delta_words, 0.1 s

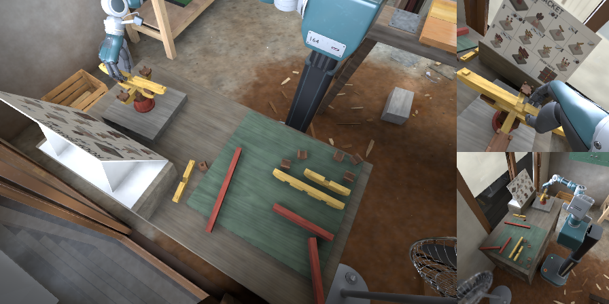R -384 665 678, 10 99 -8, -44 -3 -90, 15, tips 14 31 124, 24 62 125, 6 62 125, -10 43 56, -22 42 51. Base. Camera 1707, 0 88 47, 100 0 0

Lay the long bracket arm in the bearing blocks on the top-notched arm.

R down 2 near 1 tipaway 1 close 15t501515495i499493498m500493497r500500500l500500500 B500500500
